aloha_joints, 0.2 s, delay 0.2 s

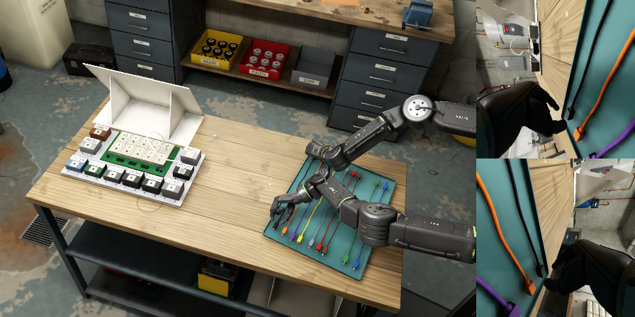R joints 83 8 -127 60 44 -72 63, 651 -182 37, 1 -71 -71, 100 1 0, 11, tips 13 23 104, 13 56 105, 6 37 63, -8 33 56, -18 33 50. L joints 76 9 -112 57 34 -78 57, 650 171 36, -2 70 -71, -100 -2 0, 11, tips 12 -22 104, 13 -56 105, 5 -36 63, -8 -34 56, -18 -33 50. Torso joints 795. Base. Camera 431 956 1214, 29 -60 -74, -88 -48 5
[1.323, 0.159, -1.961, 0.990, 0.595, -1.359, 1.000, 0.14, 0.012, -0.022, 0.104, 0.013, -0.056, 0.105, 0.005, -0.036, 0.063, -0.008, -0.034, 0.056, -0.018, -0.033, 0.050, 1.447, 0.142, -2.219, 1.048, 0.769, -1.256, 1.104, 0.14, 0.013, 0.023, 0.104, 0.013, 0.056, 0.105, 0.006, 0.037, 0.063, -0.008, 0.033, 0.056, -0.018, 0.033, 0.050, 0.795, 0.000, 0.000, 0.000]

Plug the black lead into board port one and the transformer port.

[1.318, 0.160, -1.963, 0.988, 0.591, -1.356, 1.003, 0.13, 0.012, -0.023, 0.104, 0.012, -0.056, 0.105, 0.005, -0.036, 0.063, -0.008, -0.034, 0.056, -0.018, -0.033, 0.050, 1.439, 0.139, -2.221, 1.039, 0.765, -1.251, 1.105, 0.14, 0.013, 0.022, 0.104, 0.012, 0.056, 0.105, 0.006, 0.036, 0.063, -0.008, 0.034, 0.056, -0.018, 0.033, 0.051, 0.795, 0.000, 0.000, 0.000]
